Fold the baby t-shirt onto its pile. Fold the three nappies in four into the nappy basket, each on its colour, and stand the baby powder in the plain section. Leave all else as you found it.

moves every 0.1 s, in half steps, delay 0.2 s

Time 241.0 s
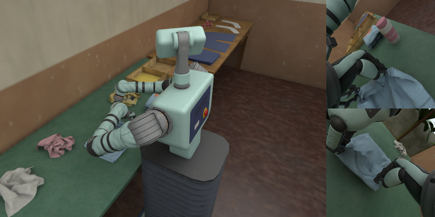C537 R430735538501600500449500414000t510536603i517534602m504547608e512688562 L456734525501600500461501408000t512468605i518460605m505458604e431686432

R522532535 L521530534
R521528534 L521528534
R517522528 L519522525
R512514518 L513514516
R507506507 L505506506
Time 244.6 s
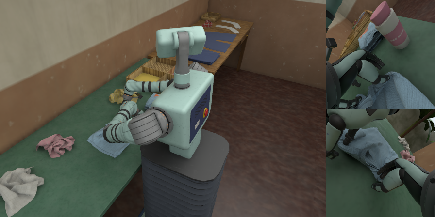C537 R439744557501600500449500414026t512519605i518560606m504557605e519689565 L466744543499600501461500408027t513480604i518441605m504441606e444685451

R501476498 L501476498
R499486497m500501500 L501486498
hold
hold
hold
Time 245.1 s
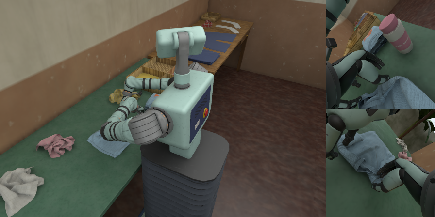C537 R439738557501600500449500414027t512520605i518559606m504559606e520687568 L466738544500600500461500408027t513480604i518441605m504441606e441683452

hold
hold
R499496497
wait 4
R501480496502508501500 L495478487500494500500
R501460496502514501500 L486460474500488500500
R503444492500518500500e515490513 L476446464501482498500
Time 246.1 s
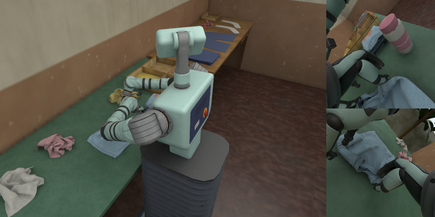C537 R439738557501600500449500414027t512520605i518559606m504559605e520687568 L466737543500600500461500408027t513480604i518441605m504441606e442683452

R502438489500522500500 L471436458501478498500
R501442488500526500500 L470440455500478500500
R501452488500526500500 L470452455500478500500
R503466488498526499500 L469466457500476500500
R503474488498528499500 L468474459500476500500
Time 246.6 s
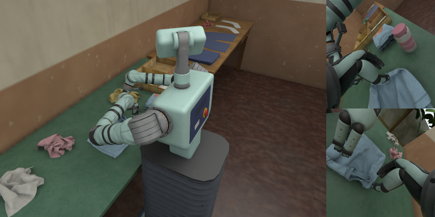C537 R439723555500600501432501427027t512520605i518559606m504559605e525684572 L459723533500600501479501402027t513480604i518441605m504441606e431680441

R503476485500530500500 L468478459498476499500
R502476482500530500500 L467480456498476499500
R504478483500530500500 L467480456500476500500
R503480485500528500500 L469480457500476500500
R503482485499528502500 L469482457499476502500
